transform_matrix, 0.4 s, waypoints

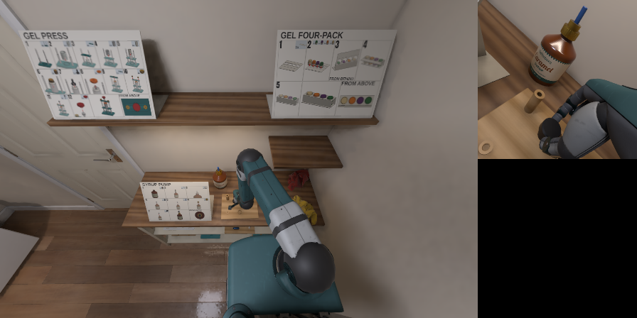R 481 185 890, -2 15 -99, 99 17 0, 15, tips 15 27 124, 16 67 125, 6 45 64. Base. Camera 16 171 1912, 63 -1 -78, -2 -100 0
matrix: -0.169 0.985 -0.024 0.481 0.975 0.171 0.145 0.185 0.147 0.001 -0.989 0.890; gripper: 0.015; thumb: 0.015 0.027 0.124; index: 0.016 0.067 0.125; middle: 0.006 0.045 0.064
base: 0.000 0.000 0.000

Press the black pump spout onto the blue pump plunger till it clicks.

matrix: -0.192 0.981 -0.026 0.546 0.970 0.193 0.145 0.221 0.147 0.003 -0.989 0.961; gripper: 0.000; thumb: 0.016 0.041 0.120; index: 0.017 0.053 0.121
